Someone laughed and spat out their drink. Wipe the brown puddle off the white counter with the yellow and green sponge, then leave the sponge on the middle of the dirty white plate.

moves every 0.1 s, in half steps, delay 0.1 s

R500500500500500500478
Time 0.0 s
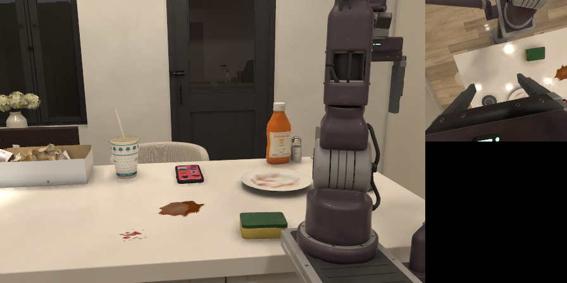C514 R580536456500600500401500490110e551463401

R486508497500490500500
R463520493498476501500
R444528489496466500500
R440530489494462500500
R439532487494460500500
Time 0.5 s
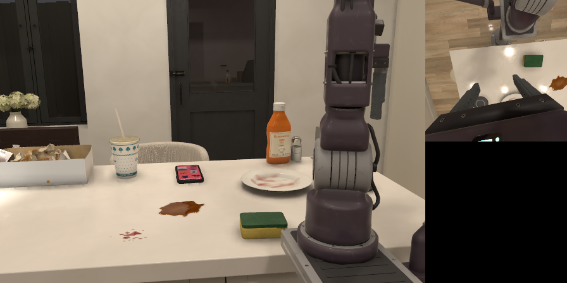C514 R572540455501600498404500473088e550463399

R440532489496460500500
R440532489496462500500
R440532489496462500500
R440530489496460500500
R440530489496460500500
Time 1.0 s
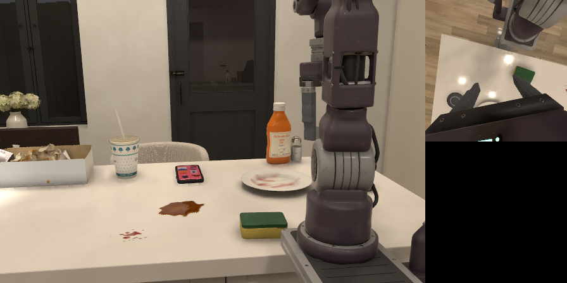C514 R557548452504600494418500442088e549463397

R440532489496462500500
R440532489496460500500
R442532488496460500500
R443532490497462499500
R443534490497462499500
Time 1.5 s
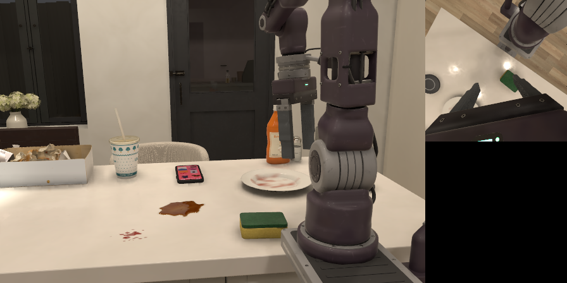C514 R543556449508599492443498418088e548463399

R443536490497462499500
R443540490497460499500
R447544490497460499500
R452546491497460499500
R459550492497462497500
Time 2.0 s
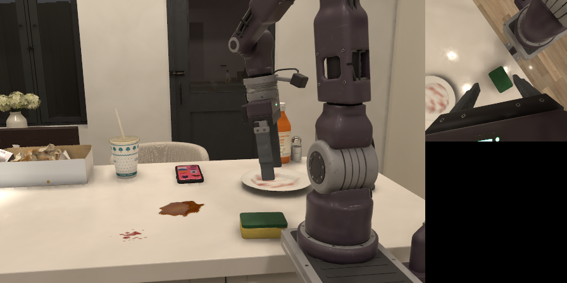C514 R529566446513599494473497404088e545463406

R468554495499464496500
R481552496499464498500
R492540497500474500500
R497524499500488500500
hold
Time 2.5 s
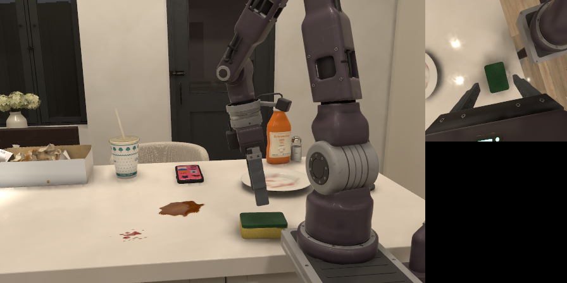C514 R524578445518598497501497400088e540465417

hold
R500500500
hold
hold
R504522499
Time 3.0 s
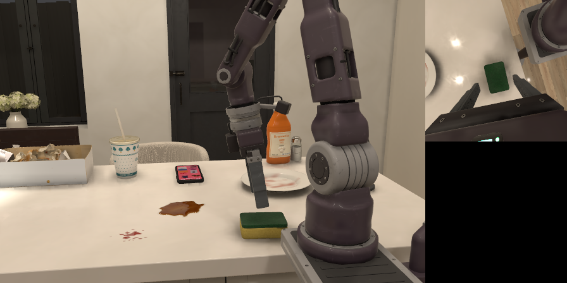C514 R523578445518598497501497400088e539465417

R506544498
R507550495
R506542493498500501500e471512524
R507538495e448512503
R506534498e429514486
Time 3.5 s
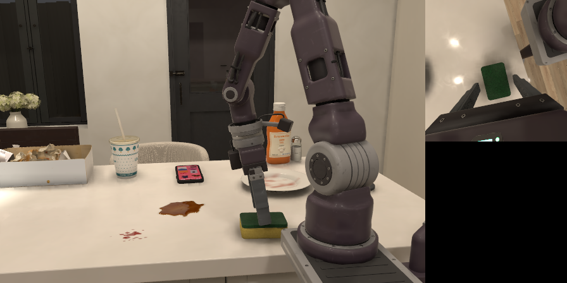C514 R525588444518598496501496400088e535468424

R504530500e428516485
R505520502503500501500e451512489
hold
hold
R500500500499500498460
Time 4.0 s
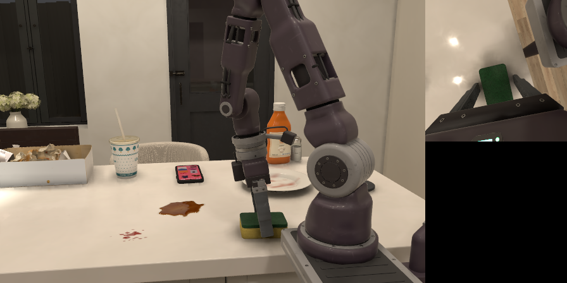C514 R526594444517599497501496400088e522471422

R500500500499500498460
R500500500500500500460
hold
R500500500500500500460
R500500500500500500490
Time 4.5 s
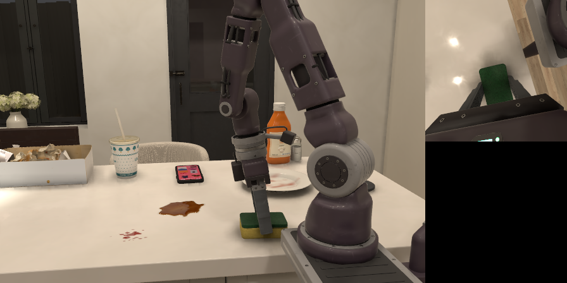C514 R526593444517598497501496400053e522471422

R498502501500500500490
hold
R499502498500500500490
R499500498500500500490
R500500500500500500495
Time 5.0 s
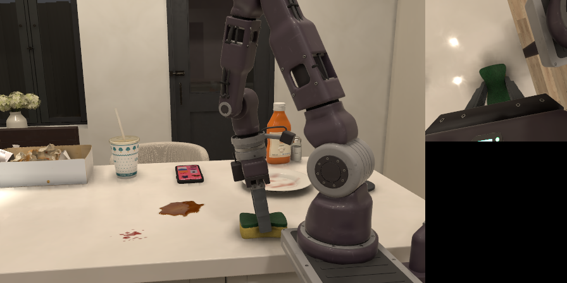C514 R526593444517598496501496400044e522471422

hold
hold
hold
hold
hold
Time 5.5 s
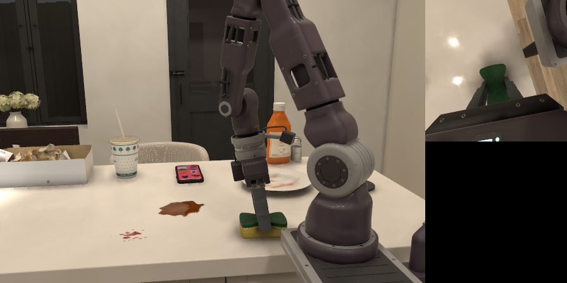C514 R526593444517598496501496400043e522471422

hold
hold
R491476504
R478452510
R450450525
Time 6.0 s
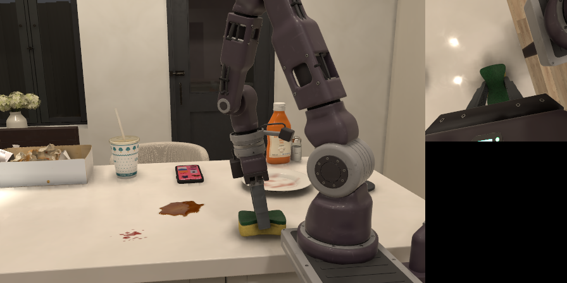C514 R525590445517598496501496400043e523470421

R423464540
R404482547
R397494550
R395500550
R397506550
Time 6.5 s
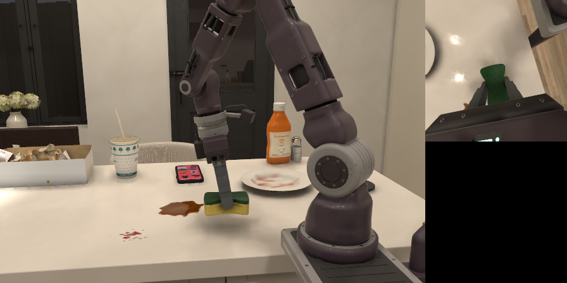C514 R504584455518598496501496400043e520472423

R410524545
R426542537
R455550523
R477546513
R493528505
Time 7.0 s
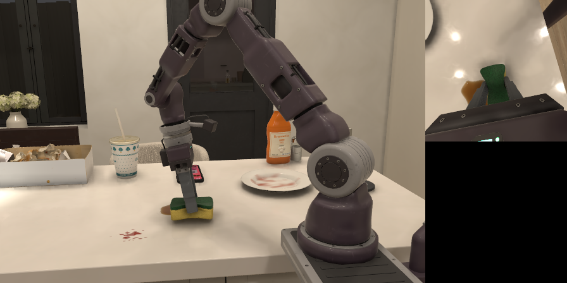C514 R487592464518598496501496400043e506483432

R498512501
hold
hold
hold
R499502509
